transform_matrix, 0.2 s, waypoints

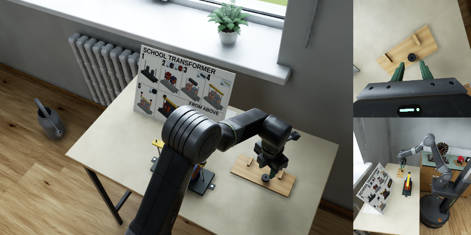R 616 -138 79, 0 1 -100, -39 -92 0, 41. Base. Camera 11 -308 1110, 47 43 -77, 58 -81 -10
matrix: 0.922 -0.388 -0.002 0.616 -0.388 -0.922 0.005 -0.138 -0.004 -0.004 -1.000 0.079; gripper: 0.041
base: 0.000 0.000 0.000

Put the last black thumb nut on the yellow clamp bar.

matrix: 0.949 -0.314 -0.004 0.617 -0.314 -0.949 0.005 -0.140 -0.005 -0.004 -1.000 0.063
